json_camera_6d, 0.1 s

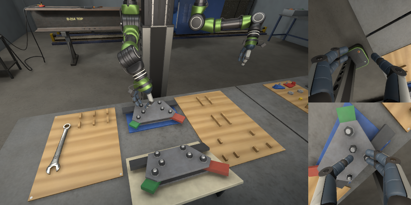R -58 9 717, -7 76 65, -84 -39 37, 29, tips 0 -24 146, 12 22 147, -12 23 147. L 578 -270 951, -4 77 64, -31 60 -74, 55, tips 0 37 146, 12 -35 146, -12 -36 146. Base. Camera 537, 4 -77 -63
{"right": {"position": [-0.058, 0.009, 0.717], "rotation": [-0.533, 0.523, -0.665, -0.843, -0.392, 0.368], "gripper": 0.029, "thumb": [0.000, -0.024, 0.146], "index": [0.012, 0.022, 0.147], "middle": [-0.012, 0.023, 0.147]}, "left": {"position": [0.578, -0.270, 0.951], "rotation": [0.951, 0.224, -0.212, -0.306, 0.598, -0.740], "gripper": 0.055, "thumb": [0.000, 0.037, 0.146], "index": [0.012, -0.035, 0.146], "middle": [-0.012, -0.036, 0.146]}, "base": [0.000, 0.000, 0.000]}

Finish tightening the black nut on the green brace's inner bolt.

{"right": {"position": [-0.053, 0.017, 0.707], "rotation": [-0.338, 0.589, -0.734, -0.938, -0.271, 0.214], "gripper": 0.029, "thumb": [0.000, -0.024, 0.145], "index": [0.012, 0.022, 0.147], "middle": [-0.012, 0.023, 0.147]}, "left": {"position": [0.578, -0.269, 0.951], "rotation": [0.951, 0.224, -0.212, -0.306, 0.598, -0.741], "gripper": 0.055, "thumb": [0.000, 0.037, 0.146], "index": [0.012, -0.035, 0.146], "middle": [-0.012, -0.036, 0.146]}, "base": [0.000, 0.000, 0.000]}
